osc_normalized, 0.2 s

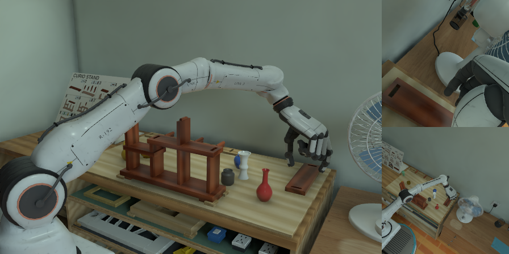R 753 -387 64, -1 -1 -100, 0 -100 1, 48, tips 21 19 176, 22 114 178, 9 62 105, -14 57 94, -30 56 84. Base. Camera -297 -606 475, 82 51 -28, 53 -85 0

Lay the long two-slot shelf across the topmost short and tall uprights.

[0.001, 0.005, -0.015, 0.000, 0.000, 0.000, 0.30, 0.000, 0.000, 0.000, 0.000, 0.000, 0.000, 0.000, 0.000, 0.000, 0.000, 0.000, 0.000, 0.000, 0.000, 0.000, 0.000, 0.000, 0.000]
